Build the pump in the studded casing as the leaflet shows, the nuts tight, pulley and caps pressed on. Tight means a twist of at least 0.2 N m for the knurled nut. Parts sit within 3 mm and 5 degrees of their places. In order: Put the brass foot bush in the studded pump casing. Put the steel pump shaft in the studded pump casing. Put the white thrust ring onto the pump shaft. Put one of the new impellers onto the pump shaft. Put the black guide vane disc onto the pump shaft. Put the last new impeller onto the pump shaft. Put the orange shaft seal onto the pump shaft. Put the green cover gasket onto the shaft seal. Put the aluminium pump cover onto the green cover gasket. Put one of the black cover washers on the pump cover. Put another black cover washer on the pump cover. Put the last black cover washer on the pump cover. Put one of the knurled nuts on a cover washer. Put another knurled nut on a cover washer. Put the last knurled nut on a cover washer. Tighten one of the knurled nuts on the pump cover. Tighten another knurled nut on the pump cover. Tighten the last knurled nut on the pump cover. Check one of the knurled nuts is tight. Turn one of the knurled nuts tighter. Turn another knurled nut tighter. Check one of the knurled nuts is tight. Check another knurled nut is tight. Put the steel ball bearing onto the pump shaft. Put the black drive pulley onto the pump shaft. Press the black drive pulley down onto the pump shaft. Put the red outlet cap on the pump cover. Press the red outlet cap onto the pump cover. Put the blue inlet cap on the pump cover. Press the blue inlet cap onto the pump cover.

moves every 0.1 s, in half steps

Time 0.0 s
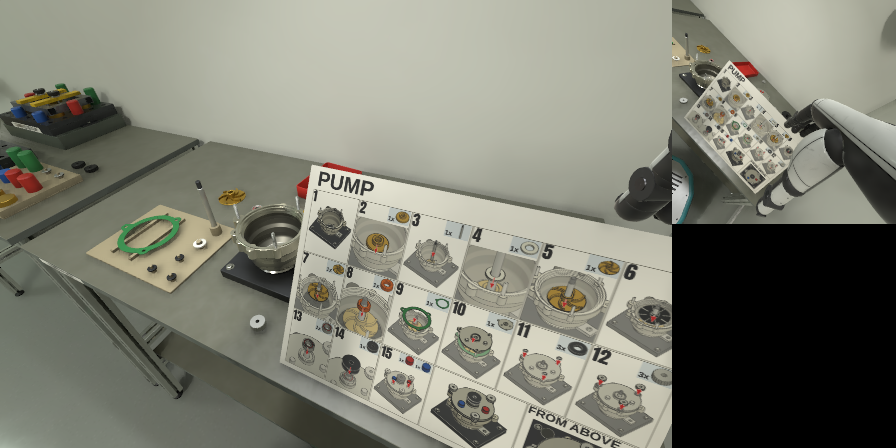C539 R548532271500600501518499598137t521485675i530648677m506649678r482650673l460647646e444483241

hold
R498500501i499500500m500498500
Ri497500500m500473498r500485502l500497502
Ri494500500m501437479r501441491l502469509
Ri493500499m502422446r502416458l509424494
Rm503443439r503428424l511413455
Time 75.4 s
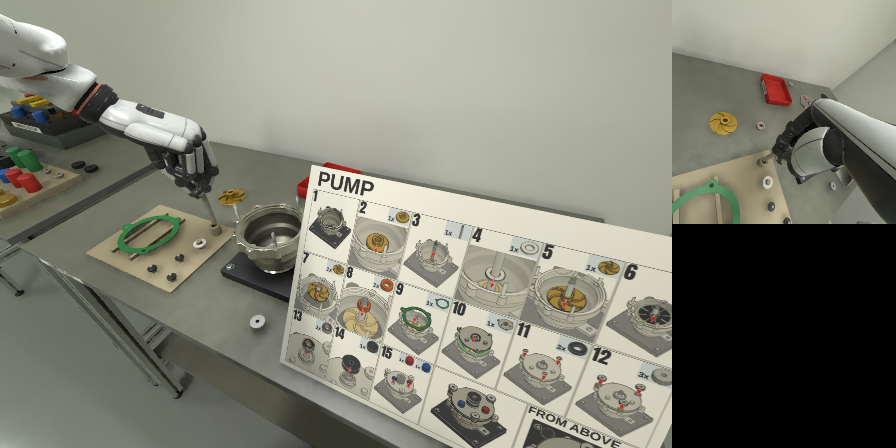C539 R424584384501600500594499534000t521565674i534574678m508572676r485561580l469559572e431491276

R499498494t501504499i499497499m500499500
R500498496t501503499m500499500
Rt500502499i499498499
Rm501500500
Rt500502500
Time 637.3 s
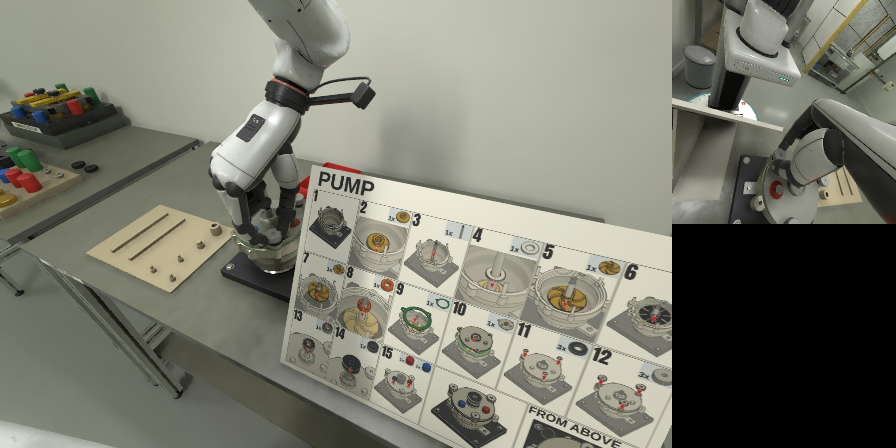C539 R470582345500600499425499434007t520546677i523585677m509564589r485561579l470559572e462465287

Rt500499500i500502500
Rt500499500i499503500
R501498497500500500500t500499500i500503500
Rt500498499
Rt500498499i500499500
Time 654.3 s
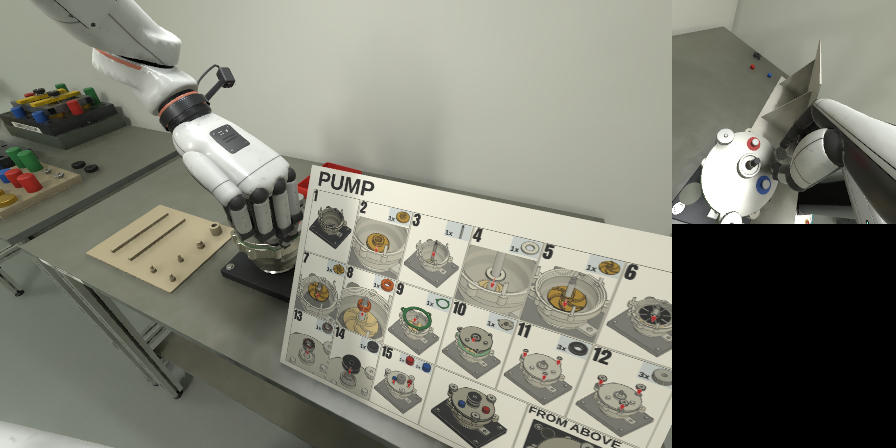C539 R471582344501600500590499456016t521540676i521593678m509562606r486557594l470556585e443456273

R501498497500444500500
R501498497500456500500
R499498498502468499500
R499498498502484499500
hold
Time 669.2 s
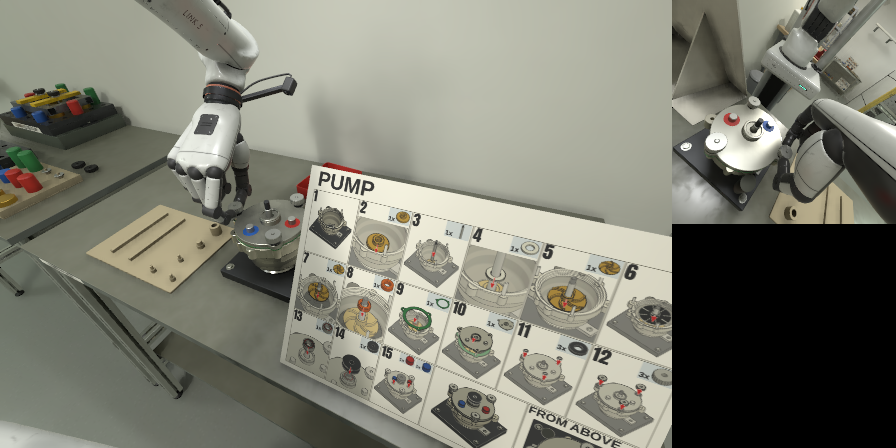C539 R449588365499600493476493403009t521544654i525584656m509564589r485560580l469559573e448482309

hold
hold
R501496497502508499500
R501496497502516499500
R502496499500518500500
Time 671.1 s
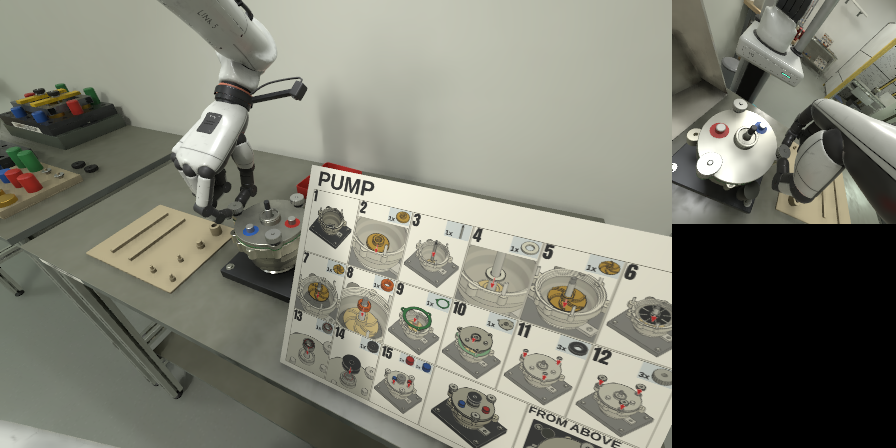C539 R448588366497600494452493412009t522543654i526583656m509564589r486562579l469560572e452481308

R504496495502504499500
hold
Ri502487494
Rt505513495i501490496
Rt502505498i501496498
Rt500499500i501500500
Rt500499500i500501500
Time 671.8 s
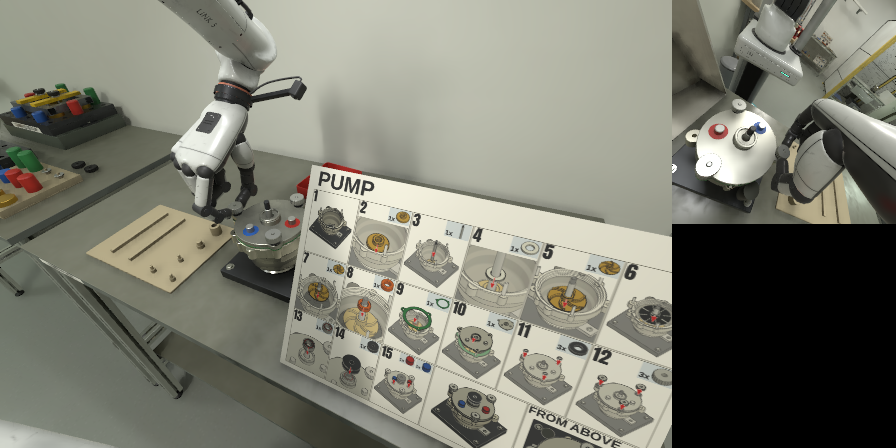C539 R447587366497600494452493413011t522542655i526584657m509564589r486562579l469560572e452480307

R507498496t501499499i500502499
Rt501498499i499502499
Rt501495500i499507499m500499502r500499502l500499502
Rt501493502i499510500m500499508l501496504
Rt501497500m500499508r500497508l500498506
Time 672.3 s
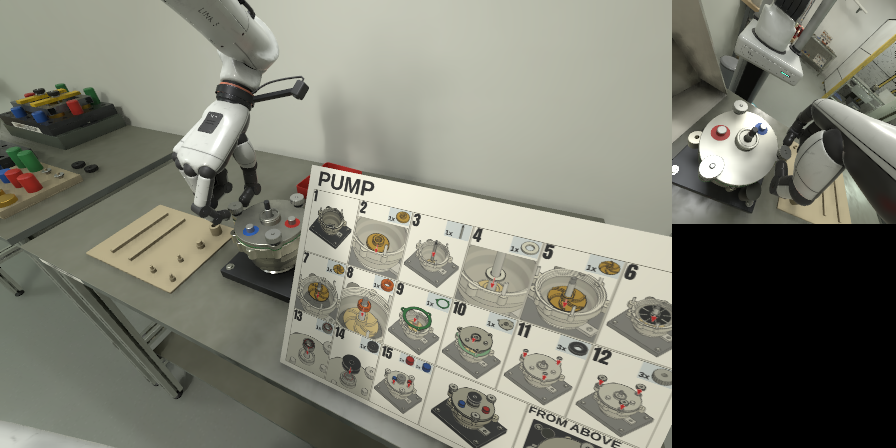C539 R448587365497600494451494413020t523536655i525592656m509563592r486561581l469558574e452480307

Rt501501499i500503500m500500509r500498505l501498508
Rt500504499i499500500m500500508r500498509l501499507
Rt500503500m500499507r500499507l501499505
Rr500499506l501499503
Rl500500502
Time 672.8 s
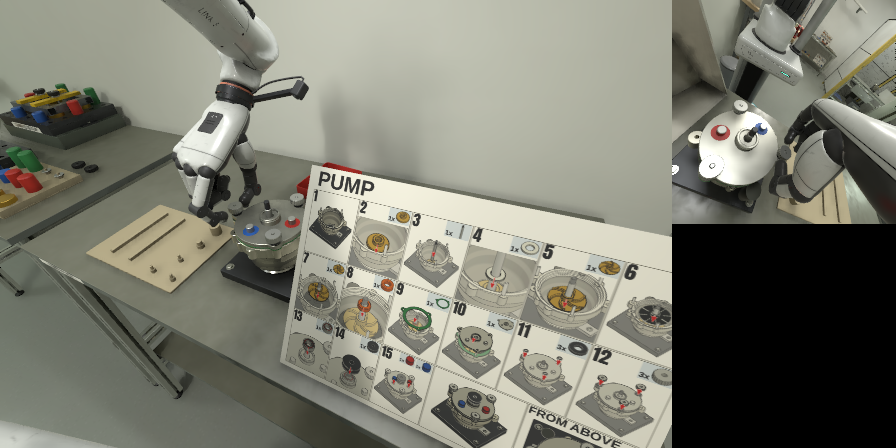C539 R448587365497600494451494413019t524538655i524595656m509561604r486557592l470556583e452480307

hold
Rr500500501l500500501
hold
hold
R501500497
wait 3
R501484497
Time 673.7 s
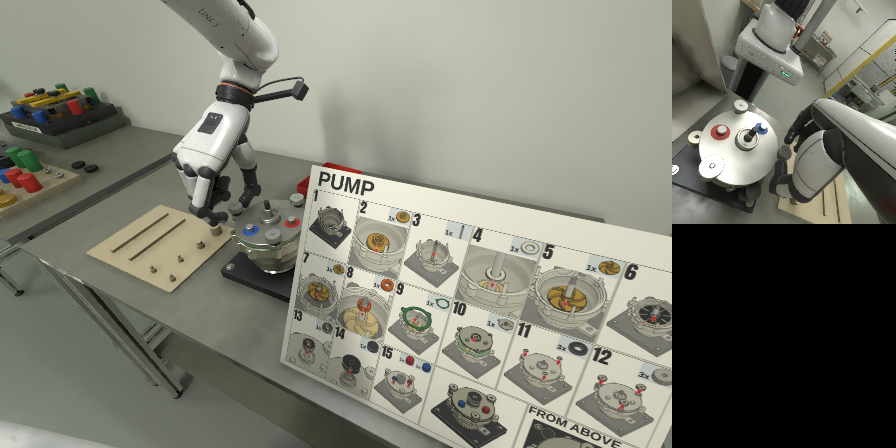C539 R448588365497600494451494413019t524539655i524595656m509561605r486557594l470555585e452480307

R501470497500498500500
R503460501500490500500
R505458506500482500500t500499500
R511466512500476500500
R516476514499470498500
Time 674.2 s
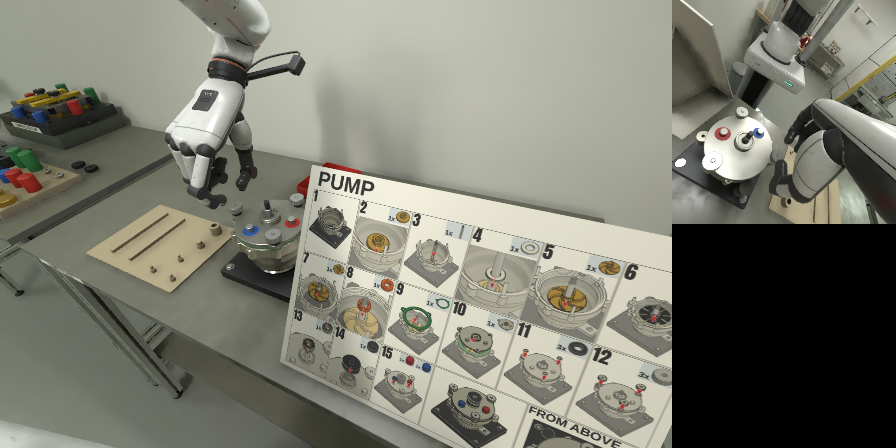C539 R450578367497600495462494407019t524538655i524595656m509561605r486557594l470555585e451479306

R521486514499468498500
R520492512499466498500
R522496511499466498500
R522496511499468498500
R522496511499468498500
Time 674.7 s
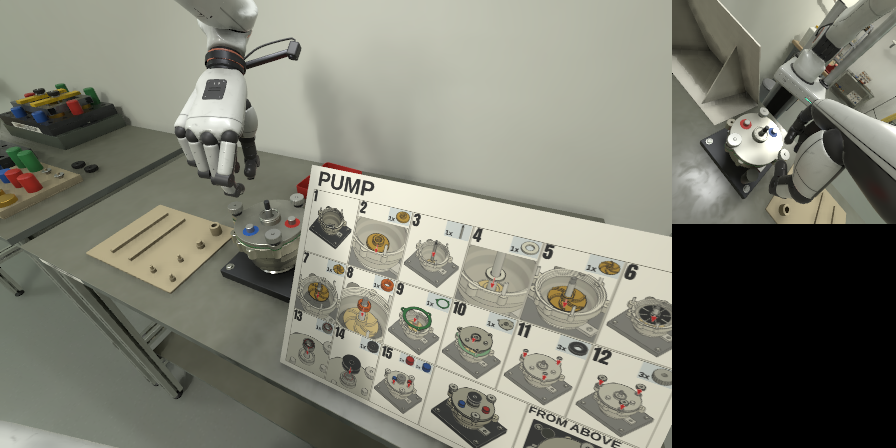C539 R455576371499600494493494400019t524538655i524595656m509561605r486557594l470555585e448482309

R523496510499468498500
R522498509499468498500
R523498506499468498500
R521498502502468499500
R522496500502468499500
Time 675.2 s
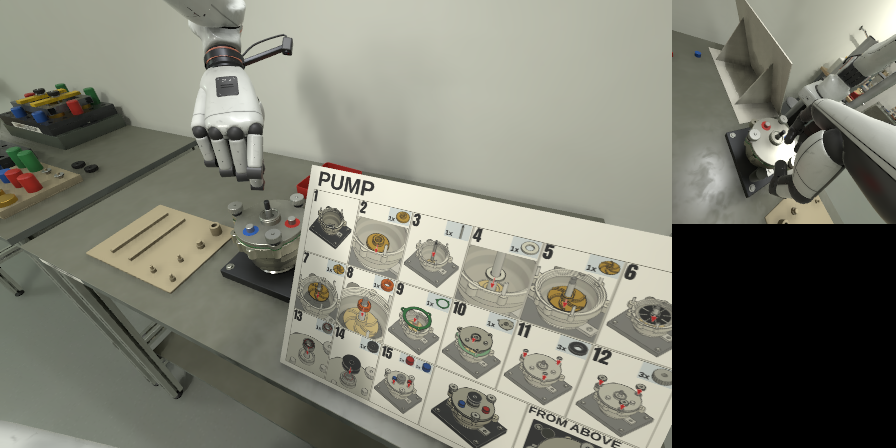C539 R462575373501600494524494403019t524538655i524595656m509561605r486557594l470555585e446482309

R523496497499468498500
R524498494499468498500
R527502491502468499500
R532502488502468499500
R532502488499468498500
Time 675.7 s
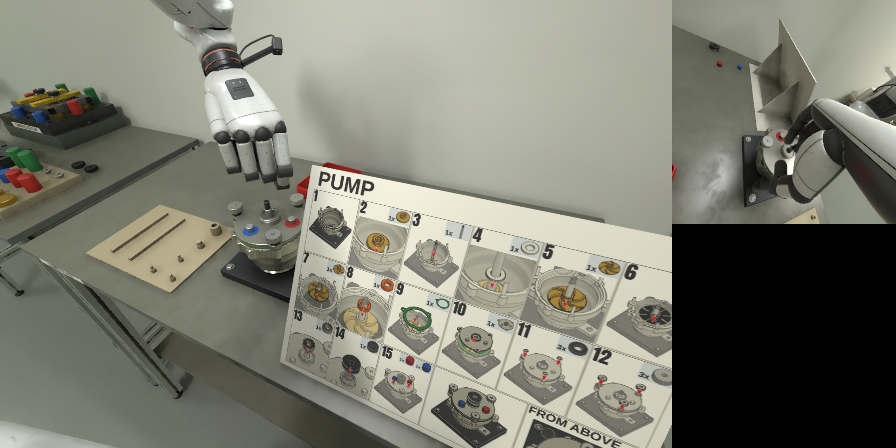C539 R469576372503600495553494415019t524538655i524595656m509561605r486557594l470555585e445476304

R532504488499468498500
R530506489502468499500
R529506490502470499500
R522506491501474497500
R515510494499476498500
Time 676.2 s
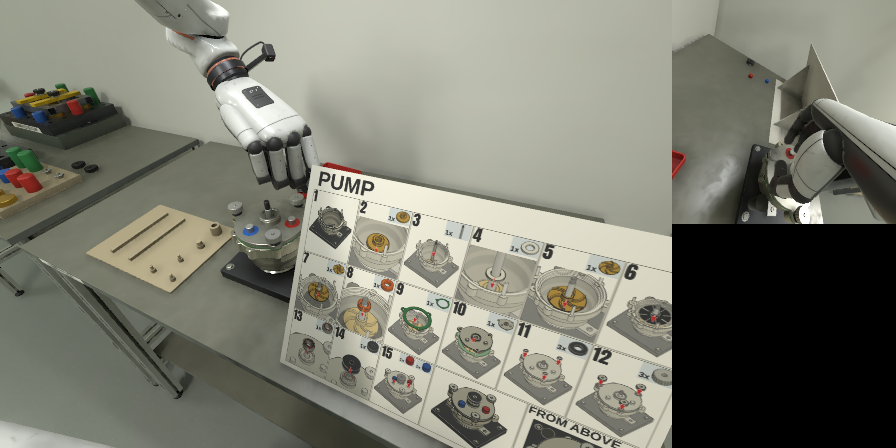C539 R477578369505600496575494434019t524538655i524595656m509561605r486557594l470555585e445470297

R509518495500482500500
R505522497502488499500
R503514496
hold
R501498497500500500500
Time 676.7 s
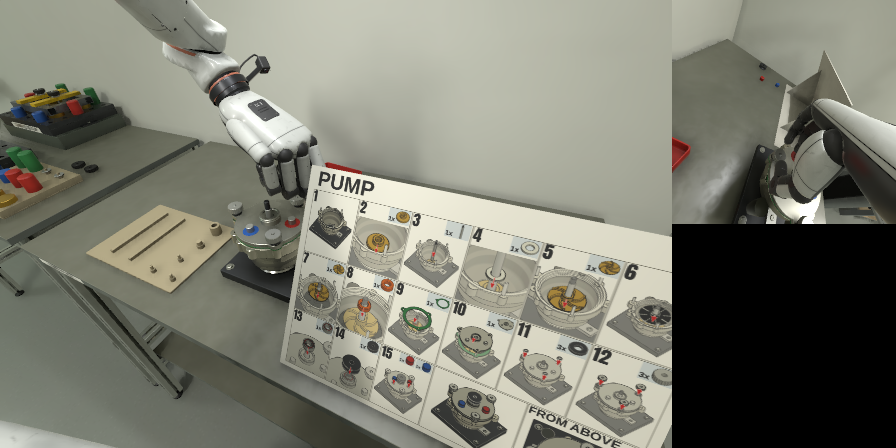C539 R478582369505600497581494442019t524538655i524595656m509561605r486557594l470555585e445469296

hold
hold
R501500497
R501504497
R501508497
R501510497
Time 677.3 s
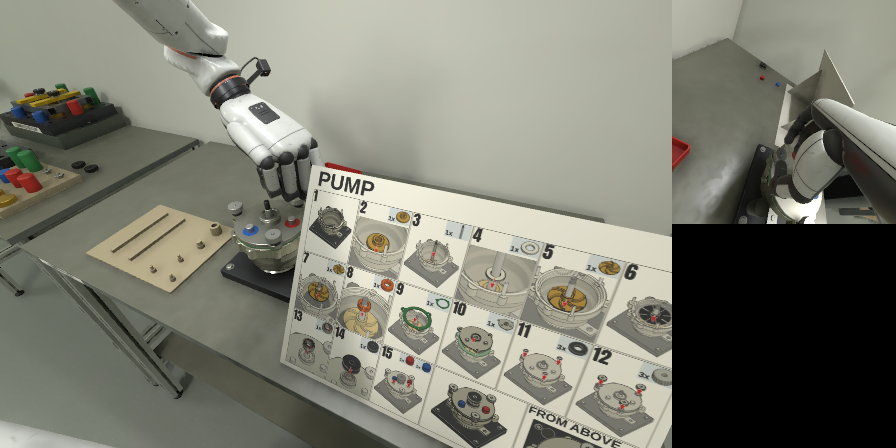C539 R478584369505600496581494442019t524538655i524595656m509561605r486557594l470555585e445470297

R501510497
R499512498
R499512498
R499510498
R501506497
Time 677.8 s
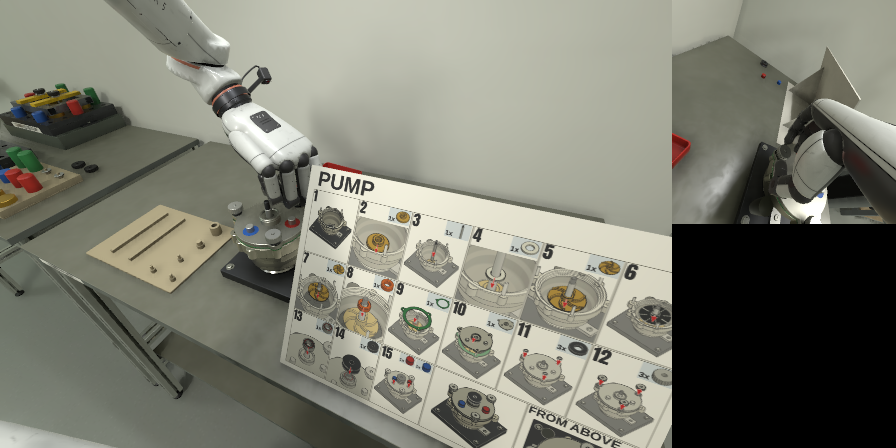C539 R478587369505600496581493442019t524538655i524595656m509561605r486557594l470555585e445471298

R501504497
hold
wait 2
Rt501505500i501495500
hold
Ri501495500
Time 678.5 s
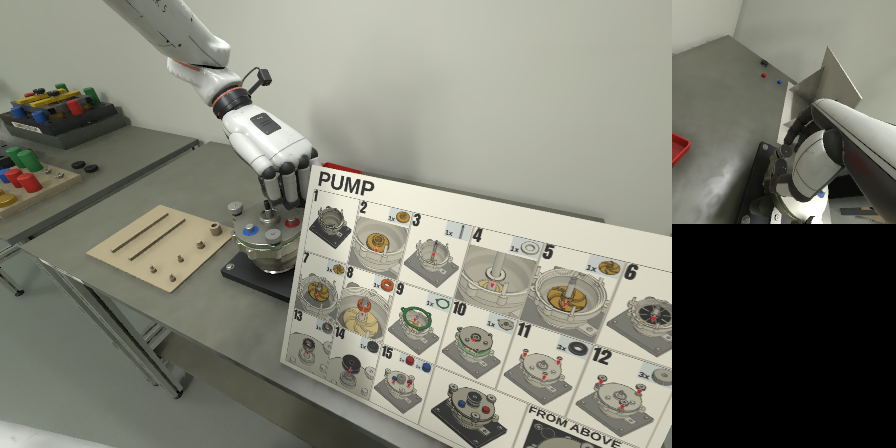C539 R478587369505600496581494442014t524541655i525592656m509561605r486557594l470555585e445471298

Rt500502500i500495500
Ri500495500
Rt499502500i500495500
Rt500501499i501498499
Rt501507497i502492496m500501497r500500497l500500497
Rt502514493i503486492m500500495r500500496l501501496
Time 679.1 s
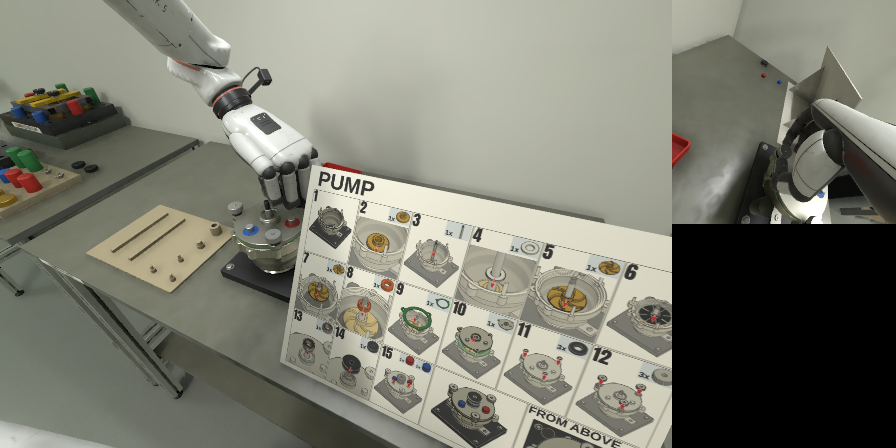C539 R478587369505600496581494442010t525544654i525587656m509561604r486557593l470555584e445471298

Rt502516493i503484492r500500496
Rt502517493i503483492m500500495r500500496l501501496
Rm500500496r500500496
Rm500500496r500501496l501501497
Rm500500496r500501496l500501497
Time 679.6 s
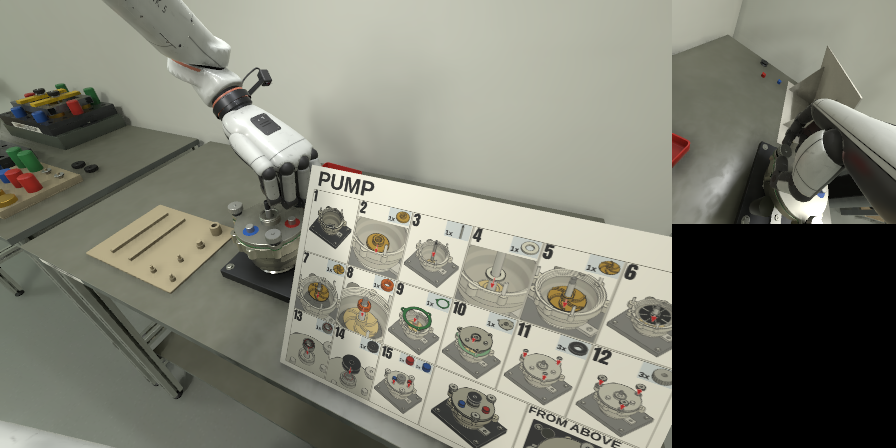C539 R478588369505600496581494442007t525545654i526585656m509562597r486557587l470557578e445471298

Rm500500496r500501496l500501497
Rm500500496r500501496l500501497
Rm500501496r500501496l500501497
R502498499500504500500
R500498500500510500500m500502498r499502498l500501498
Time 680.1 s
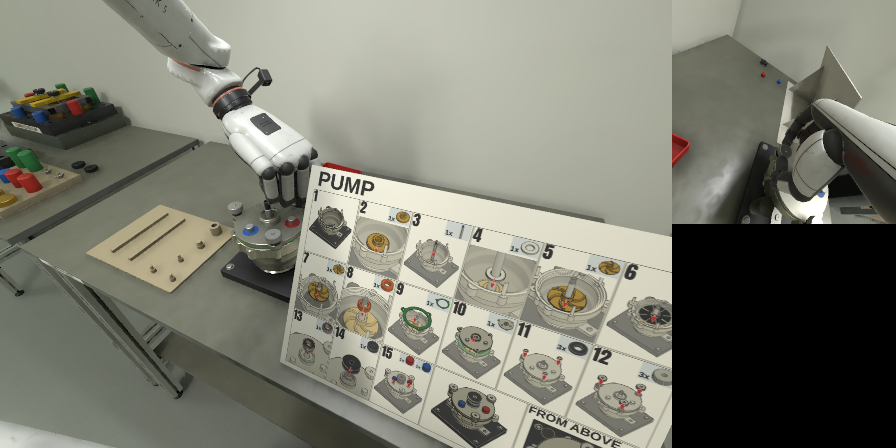C539 R478588369505600496581494441008t525545654i526586656m509563590r486559581l469559573e445471299

R500498500500516500500
R502498499500518500500
R501498497500514500500
hold
hold
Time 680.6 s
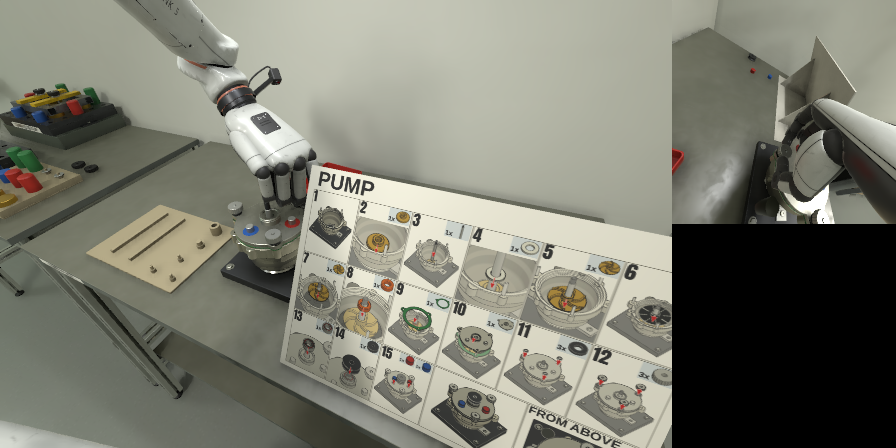C539 R478588369505600496573493432008t523545654i527586656m509564589r486560580l469559572e446473301

R501498497500508500500
R499496498500516500500
R501498497500520500500
R501498497500518500500
R501498497501510502500
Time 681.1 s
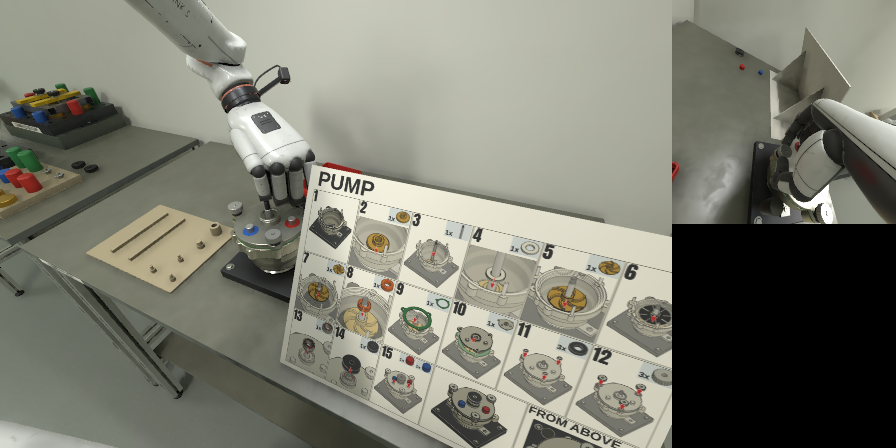C539 R478588369505600495564493423008t523545654i527585656m509564589r486560580l469559572e447476304

Rt505516494r500501499
hold
hold
R502498499500508500500
R502498499500516500500
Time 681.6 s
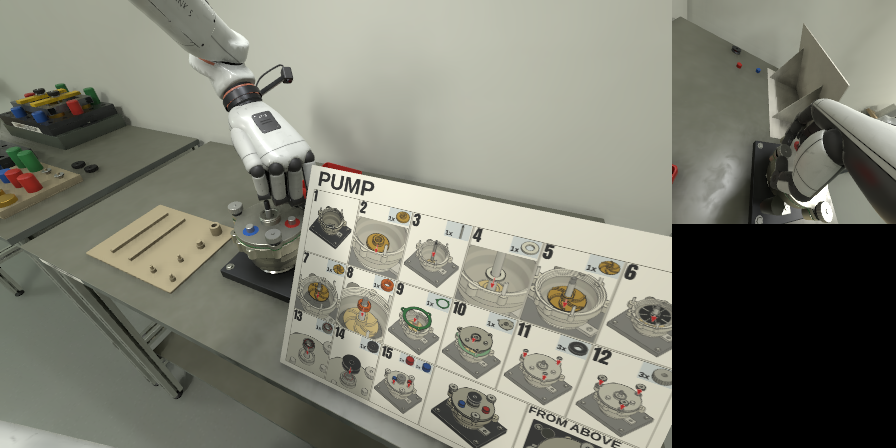C539 R478587369504600495561494421009t525545654i527585656m509564589r486561579l469560572e447476304

R501498497500520500500
R501498497500518500500
R502498499500510500500
hold
hold
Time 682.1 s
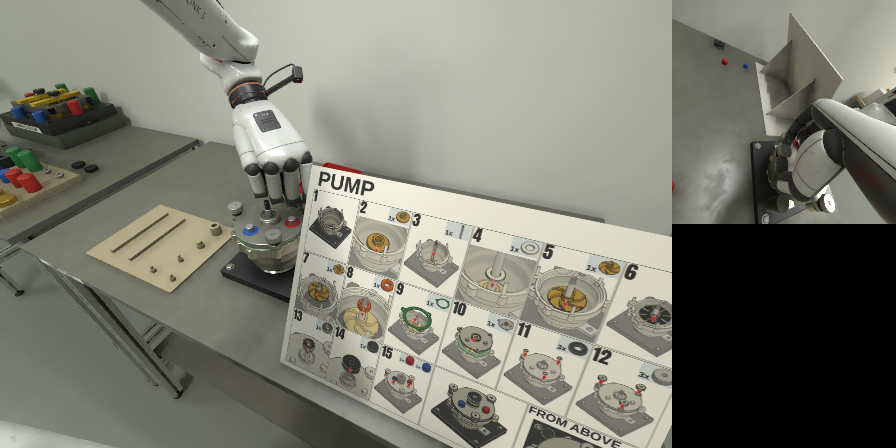C539 R477588369504600495551494414009t525545654i527585656m509564589r486561579l469559572e449479306

R501498497500508500500
R502498499500518500500
R502500499500526500500
R504500498500532500500
R504498498501530502500
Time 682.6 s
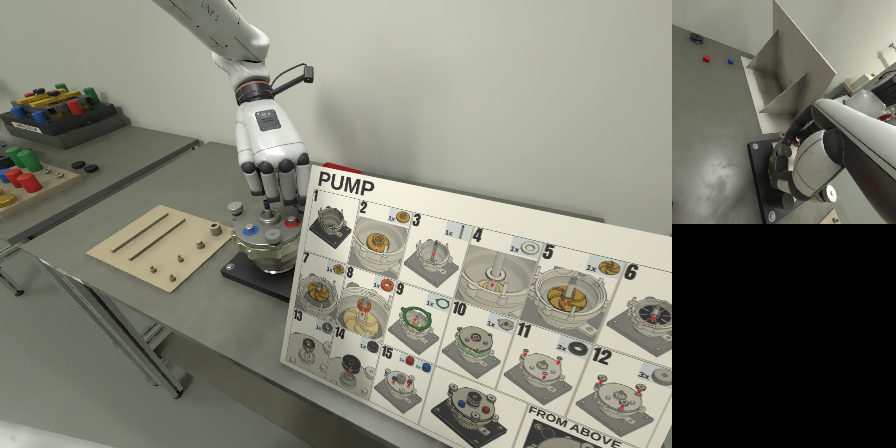C539 R477588369503600494535493407006t525546654i527583655m509564589r486561579l469559572e451482309

R502498499501522502500t504517493i502485493
hold
R501500497500504500500
hold
hold
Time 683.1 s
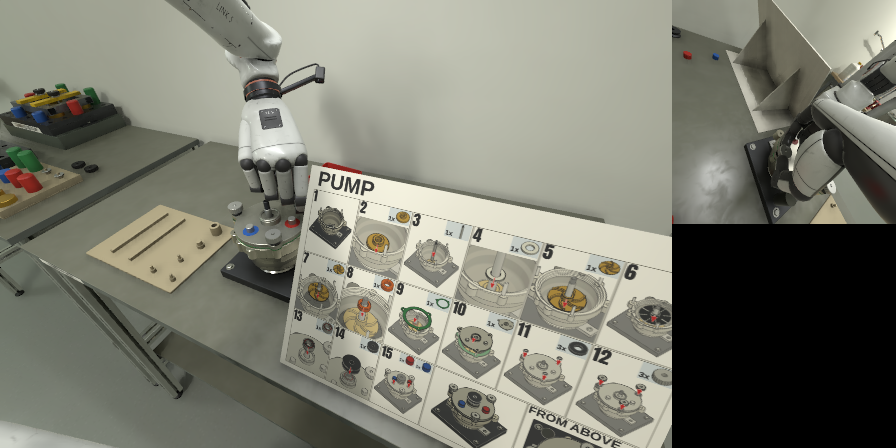C539 R477587370502600493526493404006t524547654i527583656m509564589r485561579l469559572e453483310

Rt502509497i500492497
Rt499500500i500499500
Rt500499500i500501500
R501500497t501498500i501501500
Ri500502499
Rt501498500i500502500
Rt500492502i498510500m500499506r500498506l500498504
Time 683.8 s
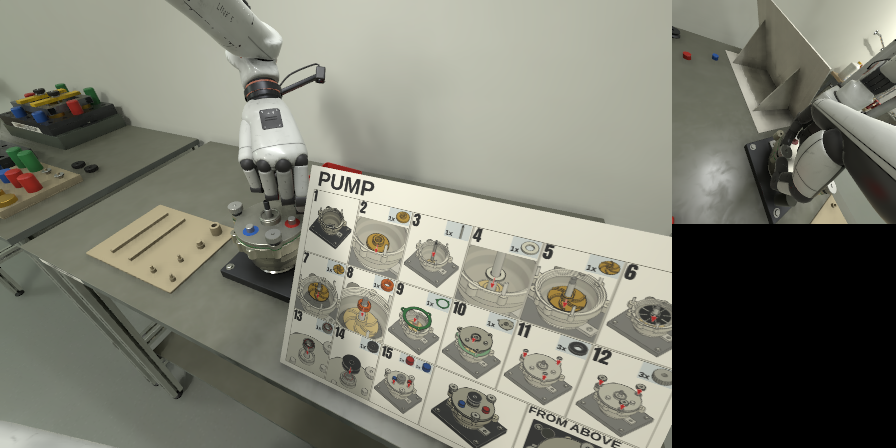C539 R478588370502600494526493404011t524543654i527586656m509564589r486561579l469559572e453483310

Rt500491502i498509500m500498510r500498507
Rt500495500i498506500m500497511r500497513l501497508
Rt500501499m499500508r500498512l501498506
Rm499500506r500500511l500500505
Rr500500510l500500502
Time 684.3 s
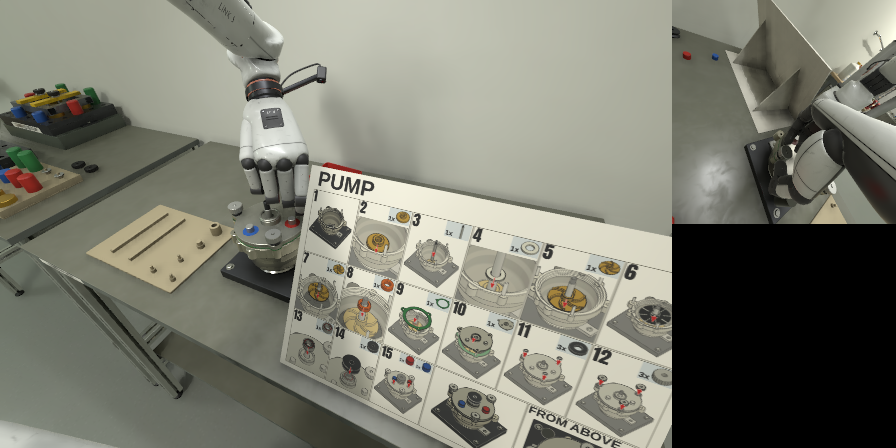C539 R478587370501600493526493404019t524538655i524595656m509562603r486557594l470556581e453484310

R499500498502496499500r500501507l500500503
R498500496502490499500m500500501l500499503
R498498496501482497500
R499498498501474497500r500502500
R499498498502468499500r500500496
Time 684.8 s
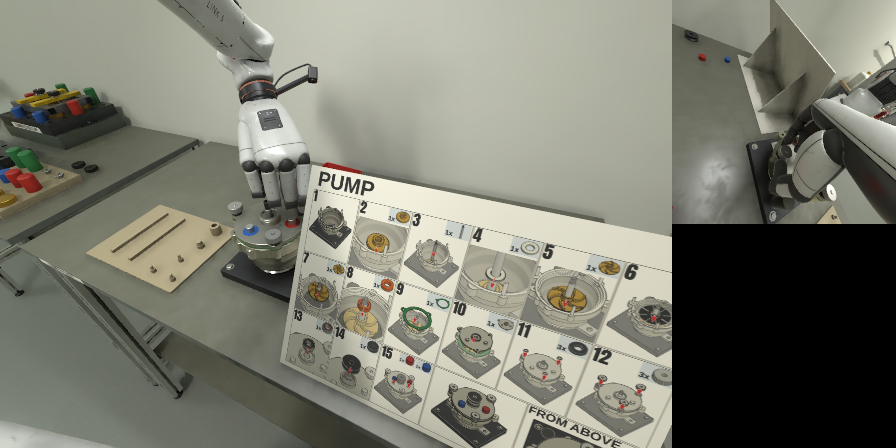C539 R478588369503600494538493408018t524539655i524595656m508561605r486558601l470555584e451481308

R501498497500468500500r500499494
R501498497500468500500
R502500499502468499500r500500497
R501498497502468499500r500500498l501500500
R501498497499468498500
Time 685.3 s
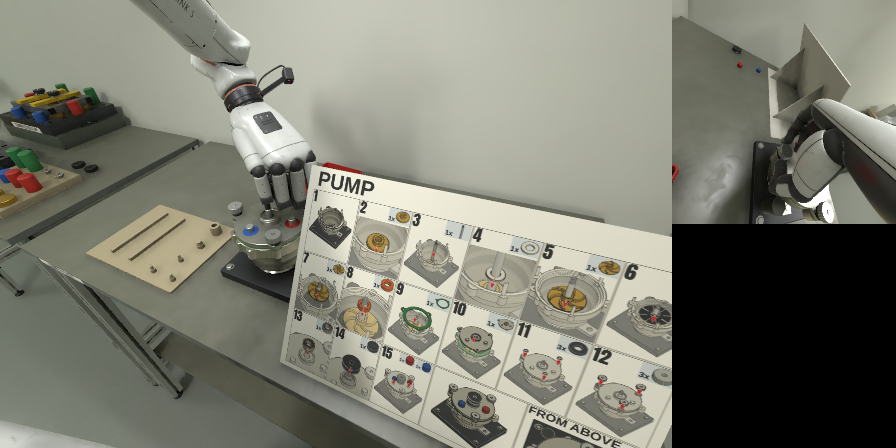C539 R478588369504600496565494424018t524539655i524595657m508561605r486557595l469555585e447476303

R501498497499468498500
R501498497500468500500
R500500496500472500500
R500500496502478499500
R501498497502488499500
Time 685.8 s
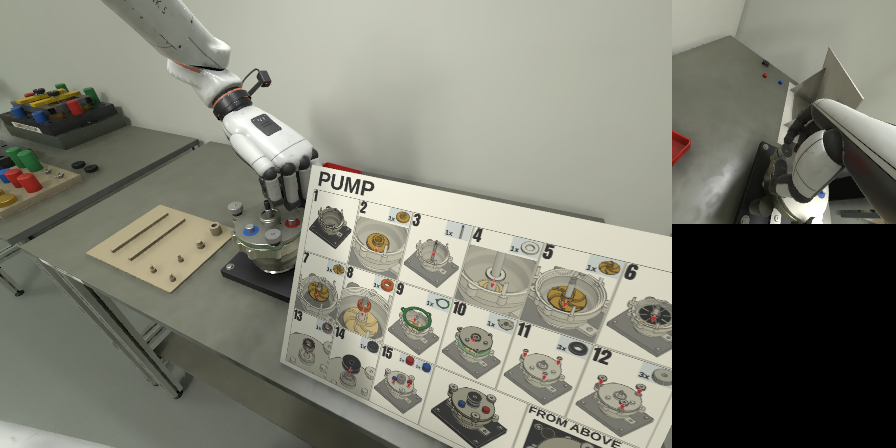C539 R478588369505600497583494445018t524539655i525595657m509561605r486557594l469555585e445471298

R501498497
R500500500500498500500
hold
hold
hold
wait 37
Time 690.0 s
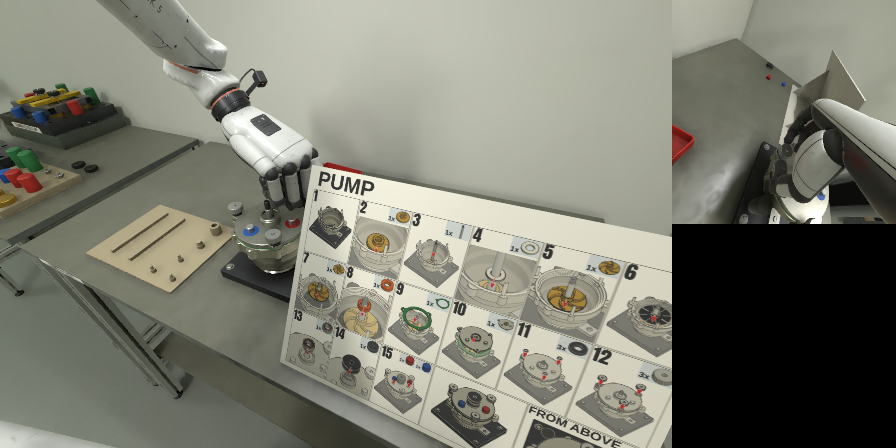C539 R478588369506600497585494447018t524539655i525595657m509561605r486557594l469555585e445470297

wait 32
Rt500501500i500499500
Rt500505500i500495500
hold
Ri500494500
Ri500494500m500501501
Ri500494499
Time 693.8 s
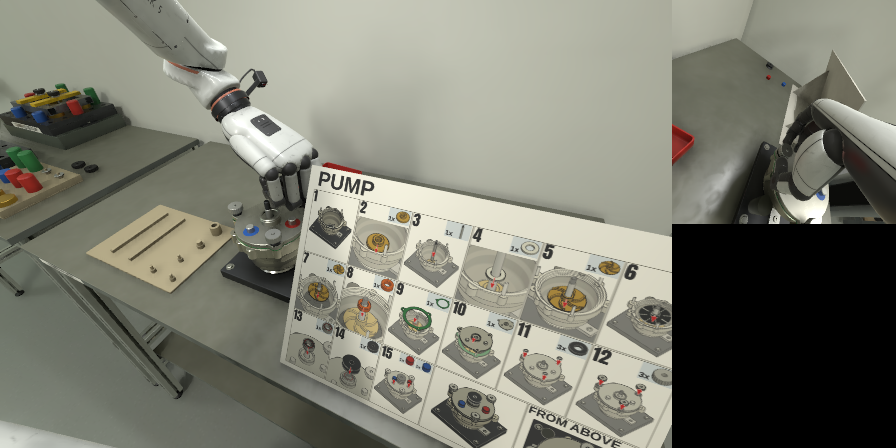C539 R478588369506600497585494447011t524543655i525589658m509561605r486557594l469555585e445470297

R501498497t500502500i500493499
R501498497t500503500i501493499
Rt500504499
Rt500500499i500499499
Rt501506497i501493496m500500497r500500498l500500498
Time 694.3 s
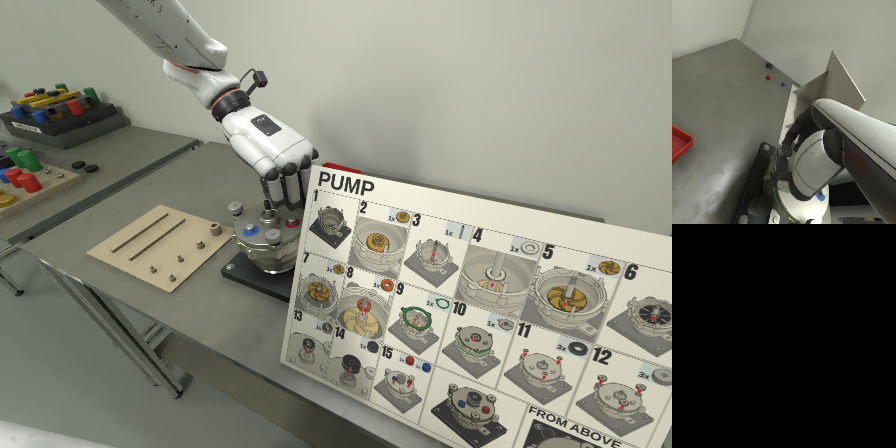C539 R478588369506600497585494447006t524545654i525584657m509562606r486557594l470555584e445470297

Rt502512495i503487493m500499495r500500496l501500496
Rt502517493i503483491r500500496
Rm500500495r500500496l501501496
Rt502516493i503483491m500500495r500500496l501501496
Rr500501496
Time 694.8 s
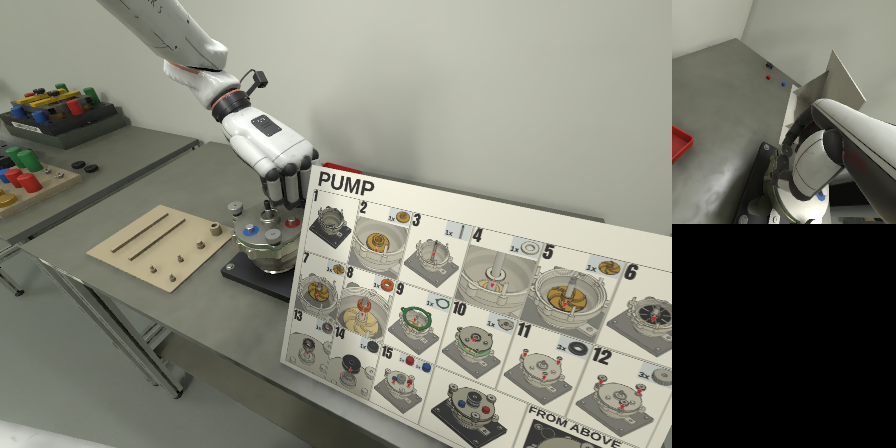C539 R478588369506600497585494447003t524548653i526582656m509562598r486557587l471556578e445470297

R499498498500506500500m500500496r500501496l500501497
R499498498500514500500m501500496r500501496l500500497
R500498500500518500500
R500498500500518500500m500500496r500501496l500501497
R499498498500512500500
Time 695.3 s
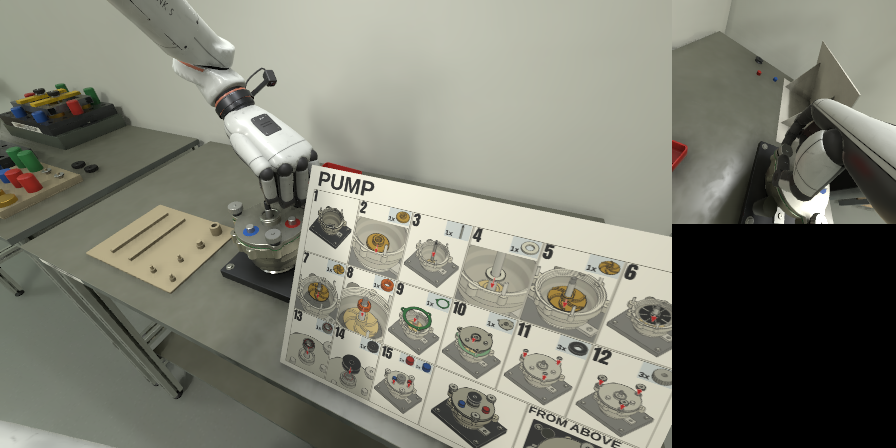C539 R478588369505600496577493437003t523548653i526582656m509562592r486558582l470558574e445472300

Rm500501497r500501497
R501498497500502500500m500502498r499502498l499501499
hold
hold
R499498498500506500500
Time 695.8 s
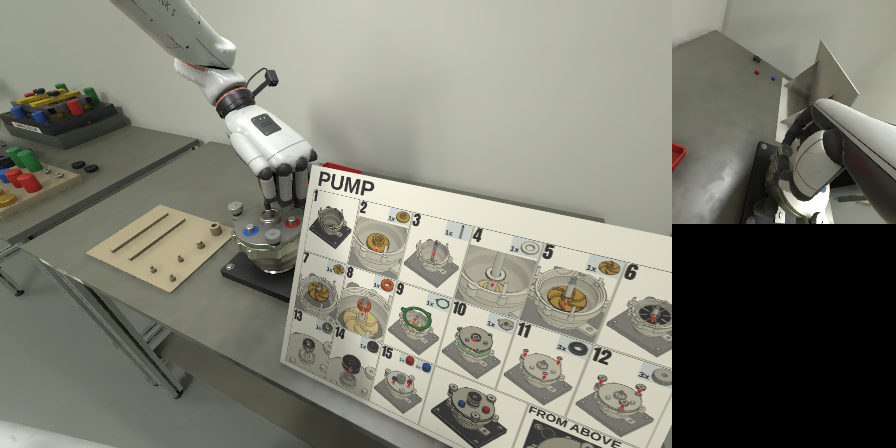C539 R478588369505600496576493435004t523548653i526582656m509564589r485560580l469559572e446473300

R499498498500514500500
R499498498500518500500
R499500498500518500500
R498502496500512500500t503516494i503482491r500501500
hold
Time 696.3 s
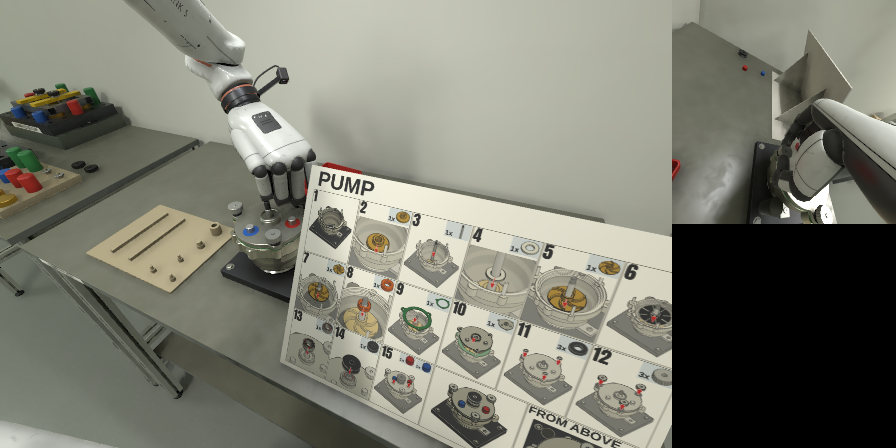C539 R478588369505600495567493426004t524548653i527582656m509564589r485561579l468559572e447475303

hold
R499502498500508500500
R499502498500516500500
R499502498500518500500t503517493
R498502496500516500500
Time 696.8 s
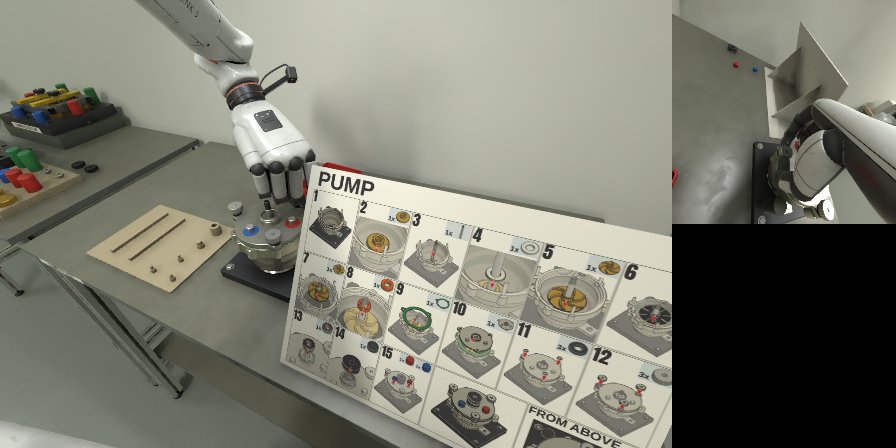C539 R478587370504600495558493419004t523548653i528581656m509564589r486561580l468559572e448477305

R497502495500510500500
R497502495500504500500
hold
hold
hold
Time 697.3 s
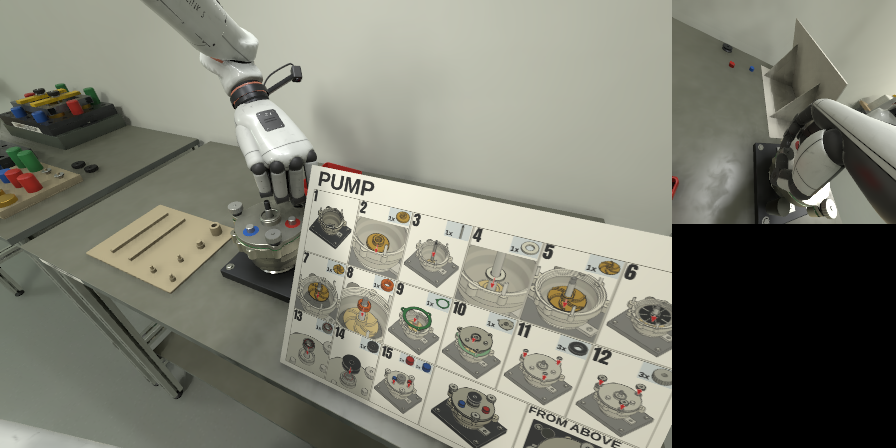C539 R479587370504600495556493417001t526549653i528579656m509564589r485561580l469559572e449478306

Rt499510496i500491495m500499503r500499503l501499503
Rt498497501i498506499m500499508r500498507l501497507
Rt497489503i496515501m500496512r500496513l501497509
Rt497487503i497517501m500498511r500497510l501497508
Rt497489502i497514501m500500509r500499507l500499506
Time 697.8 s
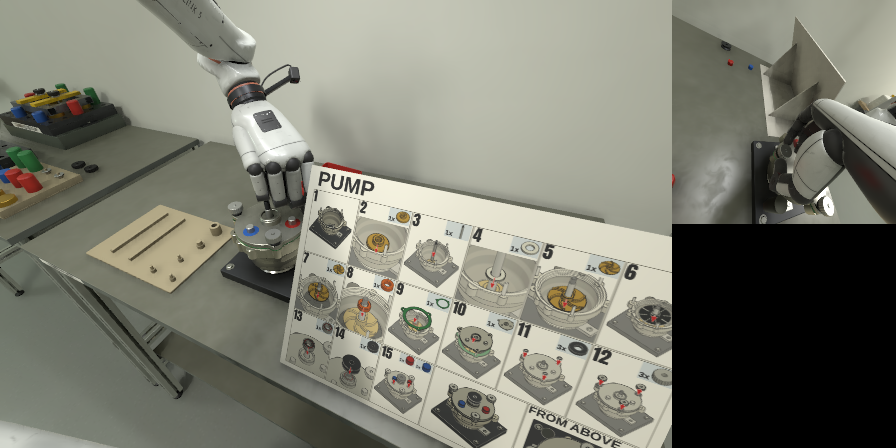C539 R477588369504600494556493417017t525539656i524594656m509560602r486557592l469555582e448478306

Rt498494501i499505500l501500503
Rt499498500i499500500r500500501
Rt500501499i500497500
R504500498500494500500
R504498498500484500500t501502499
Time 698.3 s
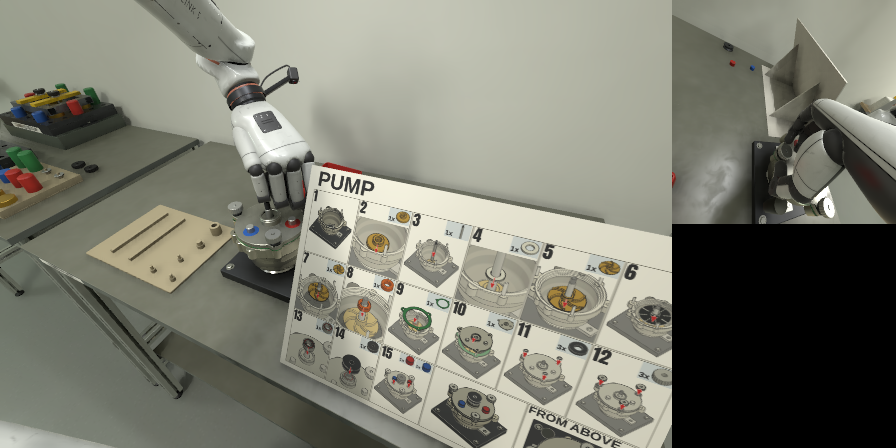C539 R478588369504600495559493419021t524537655i524596657m509562606r486557594l469555585e448478305

R502496499500476500500
R501496497502470499500
R501498497502468499500
R501498497500468500500
R501498497500466500500
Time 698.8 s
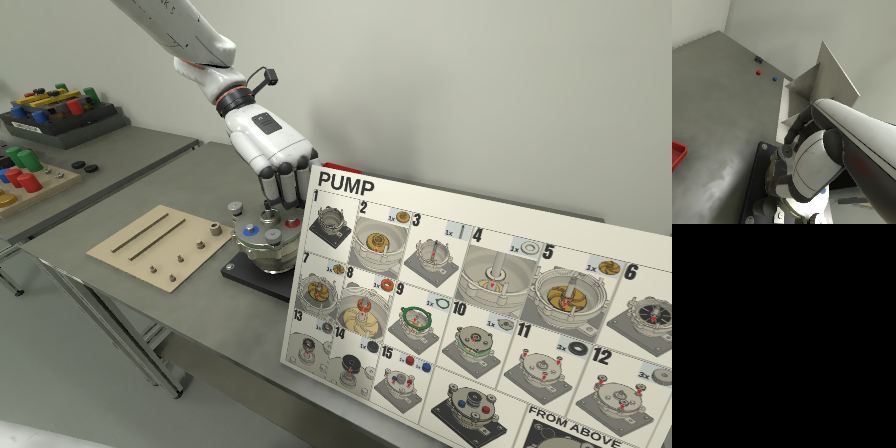C539 R478588369505600496580494440020t524537655i524595656m509562606r486557594l470555585e446472300

R501498497500466500500
R501498497502468499500
R501498497502468499500
R503496496500468500500
R503496496500468500500
